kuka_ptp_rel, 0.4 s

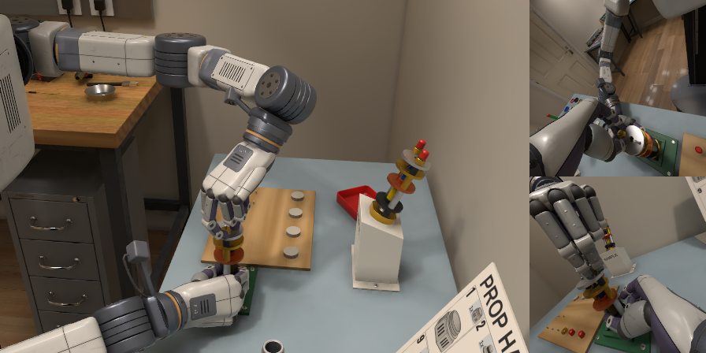R joints 21 50 -40 106 94 -16 27, 539 -107 864, 5 93 -36, 99 -1 12, 7, tips 22 31 124, 17 63 125, 6 43 72, -10 40 64, -21 39 58. L joints 89 -3 -82 48 121 -89 -79, 541 -118 965, -1 -1 -100, 66 75 -1, 11, tips 14 -33 124, 24 -59 126, 7 -59 125, -10 -43 56, -22 -42 51. Torso joints 629. Base. Camera 677 -841 1475, -9 86 -50, 99 11 1

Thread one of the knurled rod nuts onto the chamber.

R: PTP_REL {A1 -0.19, A2 -0.04, A3 0.18, A4 -0.07, A5 0.46, A6 -0.04, A7 -0.55}
R: GRIP(8.3)
L: PTP_REL {A1 5.21, A2 13.29, A3 -9.67, A4 27.36, A5 -10.26, A6 30.11, A7 47.83}
L: GRIP(15.8)
L: SET_index({index_x -0.8, index_y -1.2, index_z 0.0})
L: SET_middle({middle_x 0.0, middle_y -1.1, middle_z 0.1})
